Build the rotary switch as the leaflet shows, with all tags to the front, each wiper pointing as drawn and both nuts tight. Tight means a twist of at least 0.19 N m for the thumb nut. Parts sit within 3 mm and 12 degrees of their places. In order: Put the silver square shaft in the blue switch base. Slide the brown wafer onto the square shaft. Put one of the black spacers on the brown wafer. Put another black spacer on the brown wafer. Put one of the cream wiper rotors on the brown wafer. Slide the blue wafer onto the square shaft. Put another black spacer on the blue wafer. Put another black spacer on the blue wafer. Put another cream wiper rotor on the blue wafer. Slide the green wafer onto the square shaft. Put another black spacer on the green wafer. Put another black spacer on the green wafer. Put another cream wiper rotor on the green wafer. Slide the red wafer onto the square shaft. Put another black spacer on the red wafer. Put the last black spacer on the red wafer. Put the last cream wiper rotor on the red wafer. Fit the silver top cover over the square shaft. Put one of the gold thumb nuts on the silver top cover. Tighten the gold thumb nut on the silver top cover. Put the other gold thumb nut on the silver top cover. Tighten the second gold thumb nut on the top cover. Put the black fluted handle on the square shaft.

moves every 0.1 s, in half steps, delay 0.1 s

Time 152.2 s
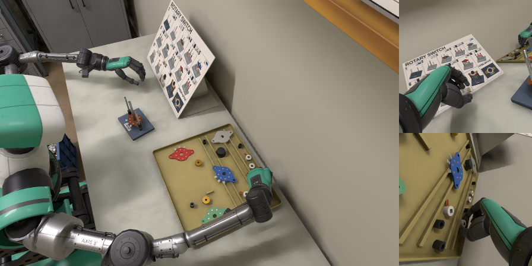C555 R561698335555582514475500597008t515530624i515562625m507543570r490540562l479539556e466669279 L443683444564575484423563486020t515470624i521436625m504435625r488435622l473433609e310673459

R500488500
R499482499m500501498r499501499
R499476499
R500472500
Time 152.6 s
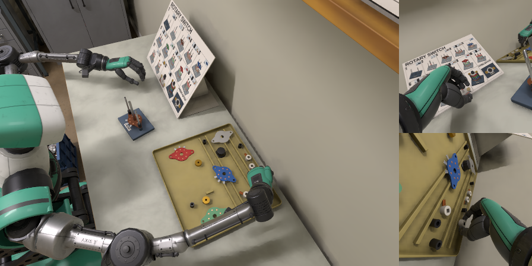C555 R561695335555582514475500597008t515530624i515562625m507544568r490540560l479540555e466668280 L443683444564575484423563486020t515470624i521436625m504435625r488435622l473433609e310673459

R500472500
R501474499
R500482497
R500492500
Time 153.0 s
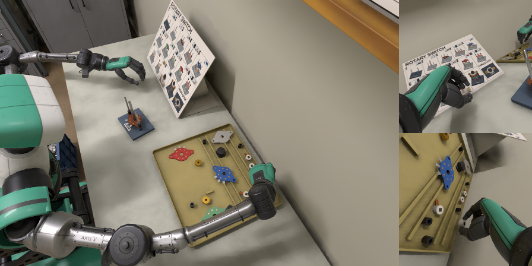C555 R561690335555582514475500597008t515530624i515562625m507544567r490541560l479540554e466666282 L443683444564575484423563486020t515470624i521436625m504435625r488435622l473433609e310673459

hold
R500498500
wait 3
R499498499
hold
